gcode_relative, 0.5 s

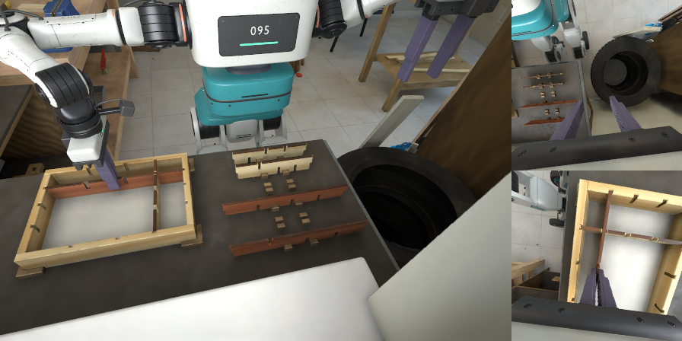R 342 -399 47, 0 0 -100, 100 -3 0, 5. L 403 271 299, 1 0 -100, -1 100 0, 63. Base. Camera 823 -205 576, -63 21 -75, 26 96 5

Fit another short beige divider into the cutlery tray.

T1 G91 G1 X-0.1 Y0.1 Z5.8 A0.0 B0.0 C0.0 S25.3
